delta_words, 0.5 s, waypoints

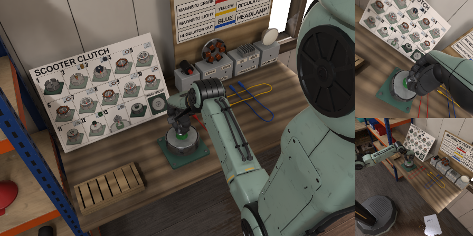R -34 748 679, -1 100 0, -44 -1 90, 21, tips 22 37 147, 31 74 150, 8 80 150, -13 51 67. Camera 856, -4 72 69, 100 6 0

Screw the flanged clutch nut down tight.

R right 3 down 2 away 1 cw 32 tipright 1 close 15t500519493i498489496m499488495r500500500
